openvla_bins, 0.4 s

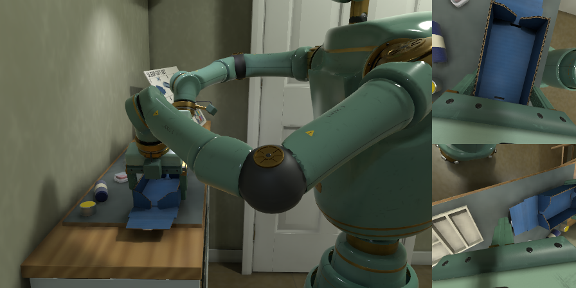R -97 34 989, -3 99 -17, -1 -17 -99, 0. L -124 108 771, 0 82 58, 100 1 -1, 95. Base. Camera 349, 1 -96 -26

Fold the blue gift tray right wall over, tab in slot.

128 141 128 128 128 128 0 128 128 128 128 128 128 205 128 128 128
